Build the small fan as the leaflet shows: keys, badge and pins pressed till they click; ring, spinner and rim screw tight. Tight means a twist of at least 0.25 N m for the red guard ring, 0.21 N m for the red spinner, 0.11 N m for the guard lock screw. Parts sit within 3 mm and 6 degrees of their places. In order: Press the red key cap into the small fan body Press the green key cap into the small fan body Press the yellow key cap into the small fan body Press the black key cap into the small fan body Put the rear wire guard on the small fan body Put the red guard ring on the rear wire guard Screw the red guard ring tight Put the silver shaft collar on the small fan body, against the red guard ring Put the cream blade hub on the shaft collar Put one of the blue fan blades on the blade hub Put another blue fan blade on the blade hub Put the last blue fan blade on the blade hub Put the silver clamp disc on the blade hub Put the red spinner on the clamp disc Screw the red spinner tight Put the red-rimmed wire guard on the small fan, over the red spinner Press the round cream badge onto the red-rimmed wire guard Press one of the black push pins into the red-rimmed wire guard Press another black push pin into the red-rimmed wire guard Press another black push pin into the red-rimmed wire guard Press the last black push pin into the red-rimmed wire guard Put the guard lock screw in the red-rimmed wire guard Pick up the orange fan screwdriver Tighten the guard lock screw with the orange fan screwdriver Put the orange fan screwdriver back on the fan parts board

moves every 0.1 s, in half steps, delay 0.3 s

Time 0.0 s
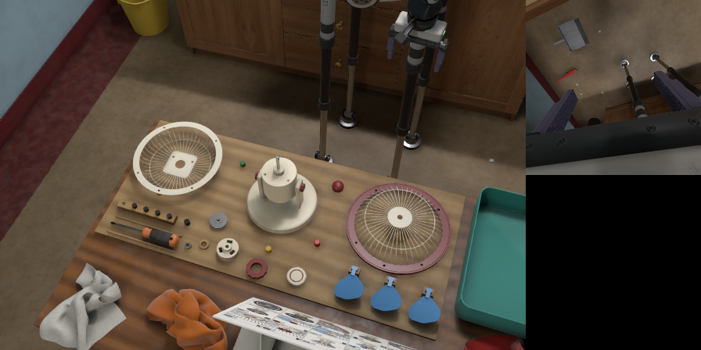C556 R573757505500600500411500546110e635736559

hold
R500494500
R500480500e500480500
R500464500e500464500
R500456500e500456500
R500462500e500460500
R500472500e500470500
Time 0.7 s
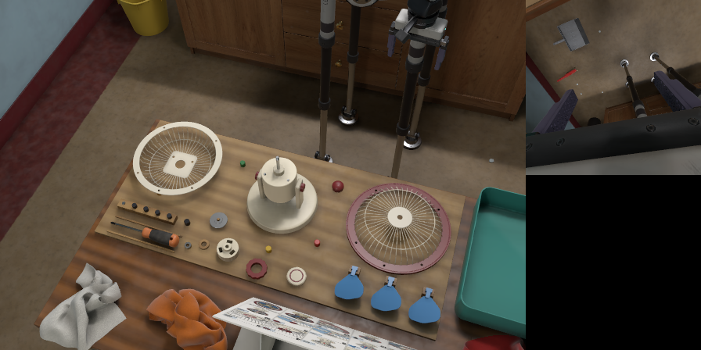C556 R573752505500600500411500546110e635732559

Re501486503
hold
hold
hold
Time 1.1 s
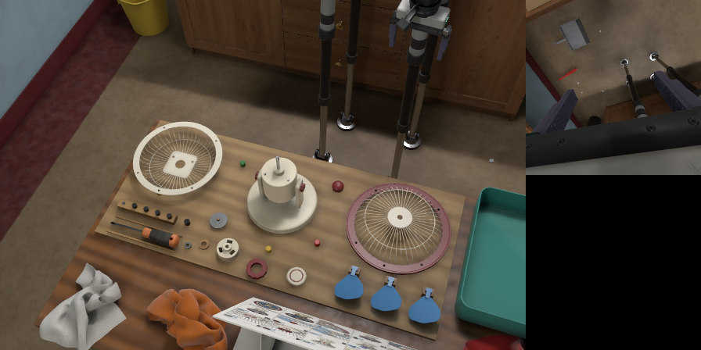C556 R573747505500600500411500546110e635725559

hold
B506500503
B519501509
B535503517
B548504523
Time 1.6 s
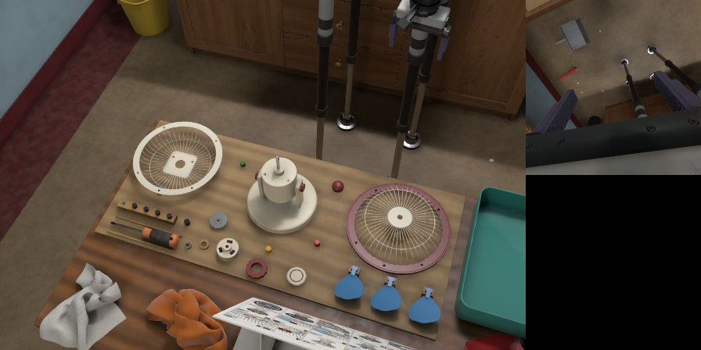C556 R573746505500600500411500546110e635725559

B554504526
B551504525
B542504521
B527502514
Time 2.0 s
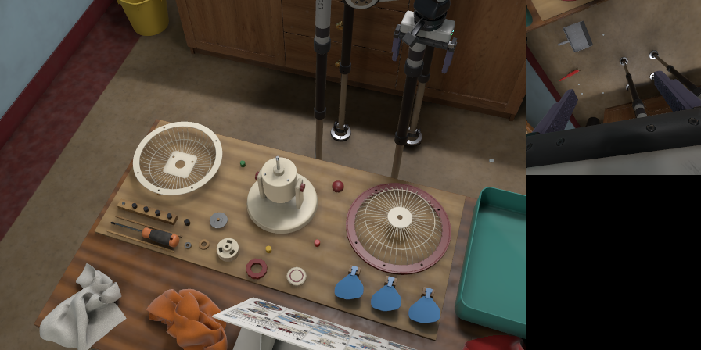C556 R574747485500600500408500539110e633725546

B511501506
hold
hold
hold
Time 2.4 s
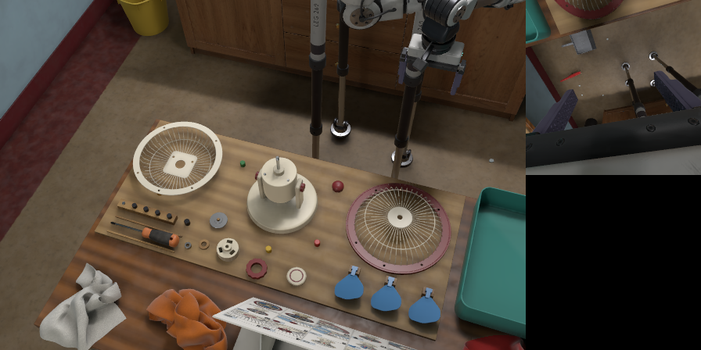C556 R575747475500600501407500536110e631725536

hold
hold
hold
R487502500e498480506
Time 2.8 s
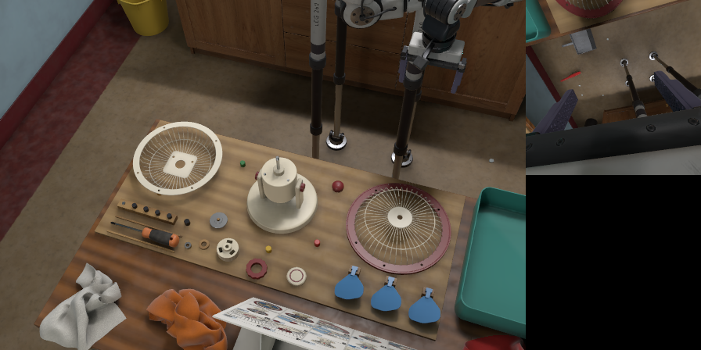C556 R575747476500600500407500536110e632725537

R469504497e493450512
R444506496497498501500e483426506
R419510496495496502500e479432482
R396514494495496502500e477448447
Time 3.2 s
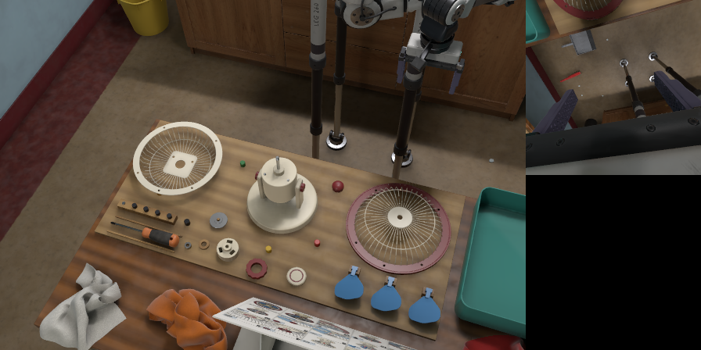C556 R572747476500600500407500536110e631720537

R382516491495498502500e473466411
R376514490494498504500
R376512490492496504500e456476388
R376514490492496504500e446492374
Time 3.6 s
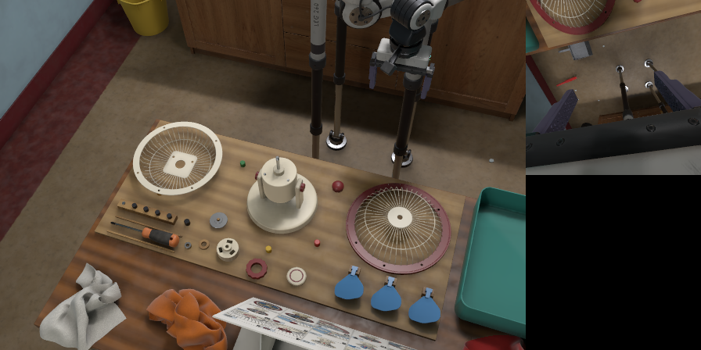C556 R552750475500600497406501534110e625708527

R376516490494496504500e433510363
R376516490494496504500e421508368
R378512489495496502500e408512374
R388512491495498502500e408504398
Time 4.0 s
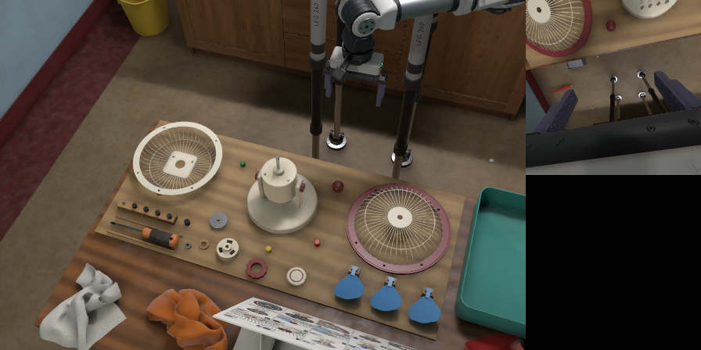C556 R526753473498600492405501531110e614705501

R403512492495498502500e413506419
R432508494495498502500e437518440
R459504496497498503500e461522462
R482502498e482508485
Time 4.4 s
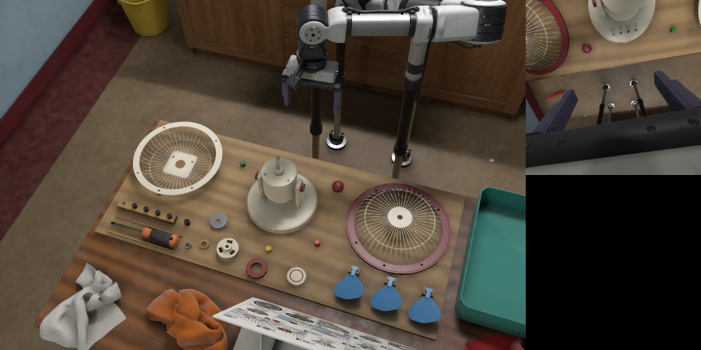C556 R502756471497599488404501529110e594706479

R494500500
hold
hold
R508508490497502501460
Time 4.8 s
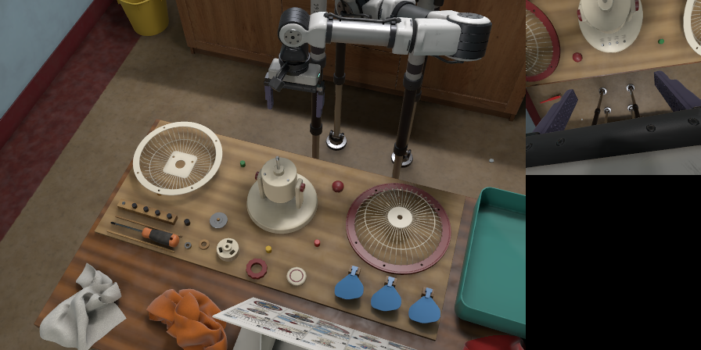C556 R497756471496599487404500528110e589708474

R518518479496506500460
R533534461493510502460
R546548444488514504460
R555560431485518507460e572564537
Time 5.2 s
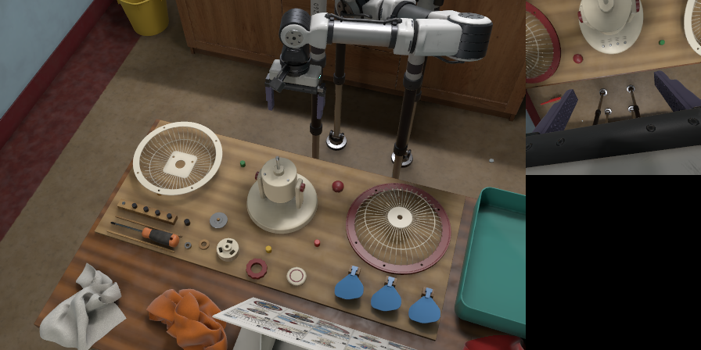C556 R498758469496599485405500530106e591710475

R562566423483522506460e574572547
R566568418483522506467e574574555
R566570413482522508500e564580558
R557572410481522510500e549580552
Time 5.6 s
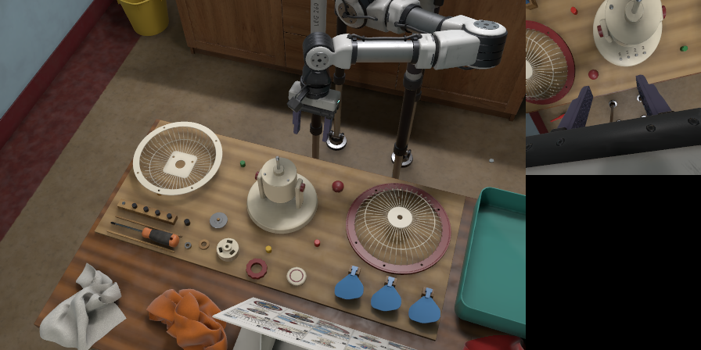C556 R509770455489597477409500542048e605723482

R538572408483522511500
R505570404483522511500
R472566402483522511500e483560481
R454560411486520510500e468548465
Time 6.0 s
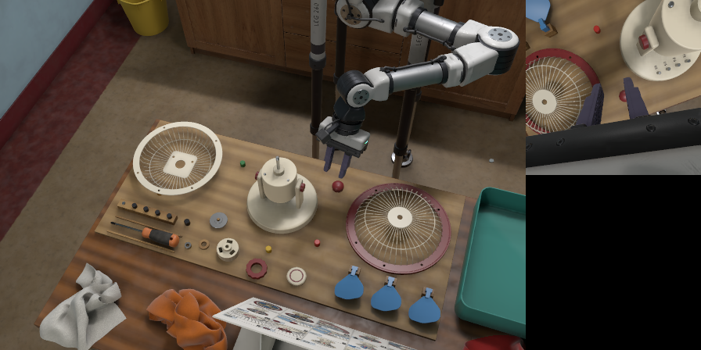C556 R521785436478592468418500557030e616740492

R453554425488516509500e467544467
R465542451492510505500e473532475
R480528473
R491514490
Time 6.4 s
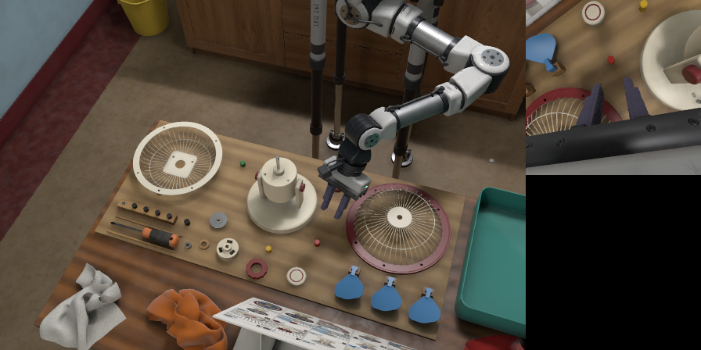C556 R513799418466587464427500568030e610752487

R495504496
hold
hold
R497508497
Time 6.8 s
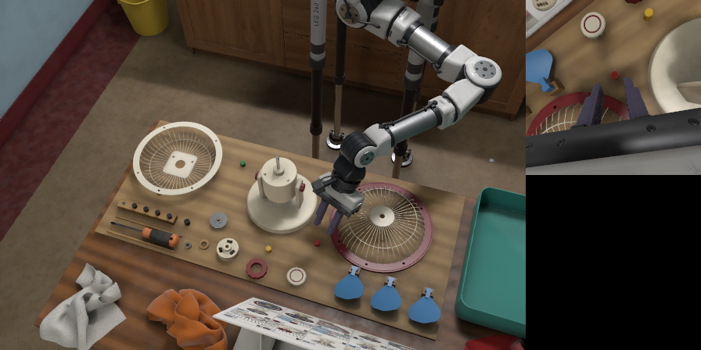C556 R511802414465586463428501569030e608754485

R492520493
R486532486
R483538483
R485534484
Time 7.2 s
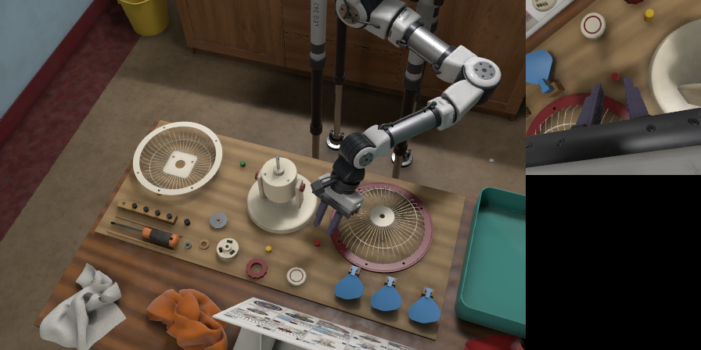C556 R510804413465586463428500569030e607756484

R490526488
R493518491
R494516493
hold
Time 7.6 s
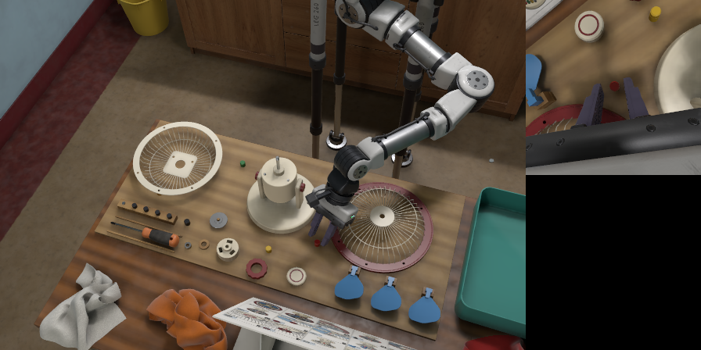C556 R507811410465586463428500569030e603760481

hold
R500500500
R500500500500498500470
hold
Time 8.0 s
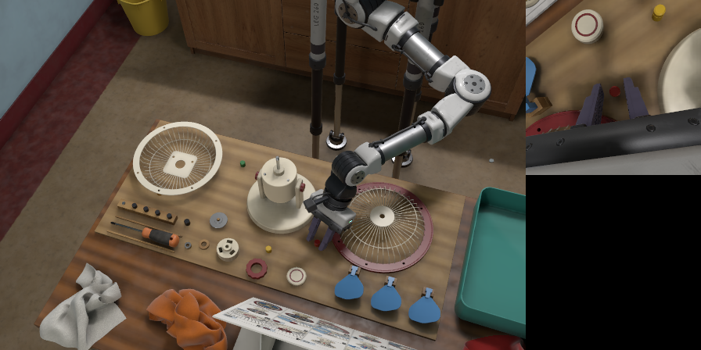C556 R506813409465586463428501569030e602761481

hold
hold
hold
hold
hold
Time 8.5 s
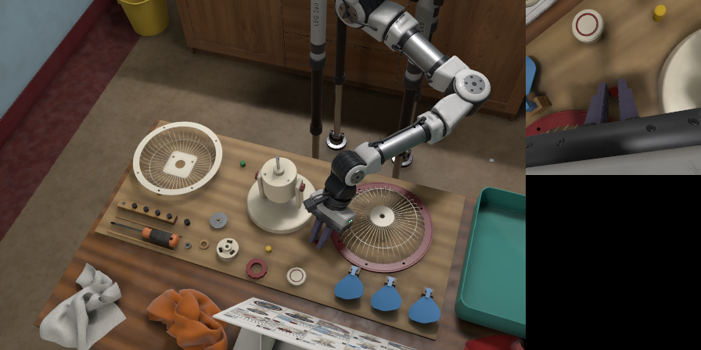C556 R506813409465586462427500569014e602761481

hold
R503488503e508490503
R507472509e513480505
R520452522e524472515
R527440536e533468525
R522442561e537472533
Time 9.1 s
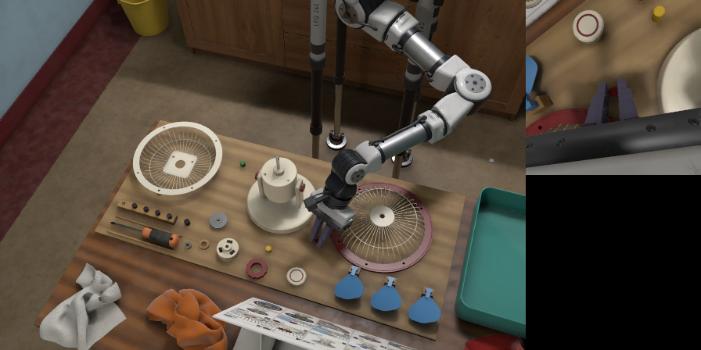C556 R506811410465586462427501569014e603759481

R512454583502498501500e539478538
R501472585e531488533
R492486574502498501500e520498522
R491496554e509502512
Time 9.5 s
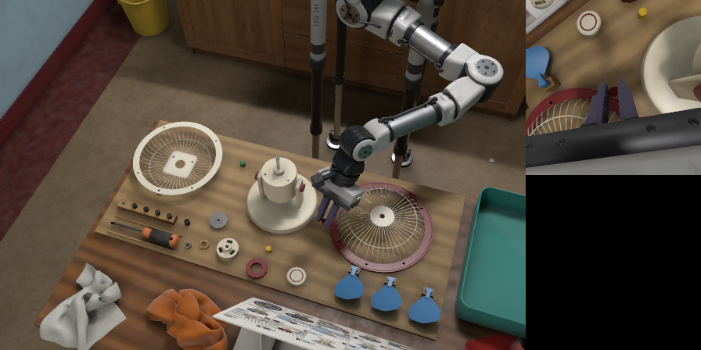C556 R511799423465586462427500568014e611753488

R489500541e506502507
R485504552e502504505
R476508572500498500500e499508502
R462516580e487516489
